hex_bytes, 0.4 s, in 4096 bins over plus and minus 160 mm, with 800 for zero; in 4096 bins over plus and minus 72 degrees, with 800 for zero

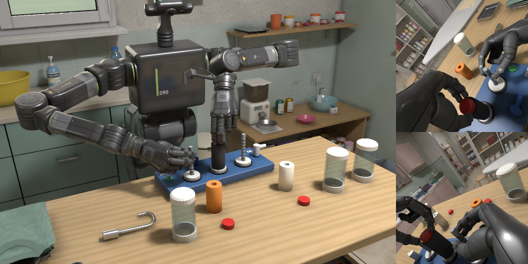R -40 469 951, 87 31 39, 41 0 -91, 13, tips 15 32 124, 24 59 125, 6 61 125, -10 40 66, -21 39 59. L 46 434 993, 0 100 0, 10 0 100, 28, tips 15 -23 125, 24 -66 126, 6 -65 126, -10 -40 66, -22 -39 60. Camera 576, -1 39 92, 100 3 0

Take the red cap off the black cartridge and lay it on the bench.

800800800800800800FFF7FB8138018017C88028007CC801800800800800800800800800800800800800E6580D74A7CD7F38537E980182C7DD8008007CF8097F07DF
